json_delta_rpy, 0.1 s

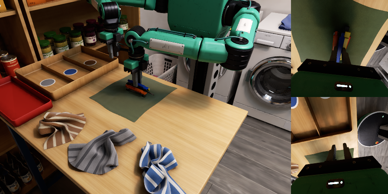R 549 -187 102, 0 0 -100, -100 -3 0, 24. L 606 23 48, 0 0 -100, -100 -5 0, 15. Base. Camera 1194 588 551, -61 -54 -58, -66 75 -1

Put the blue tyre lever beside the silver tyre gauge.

{"left": {"position": {"x": -0.4, "y": -0.3, "z": -0.5}, "grip": 0.11}}
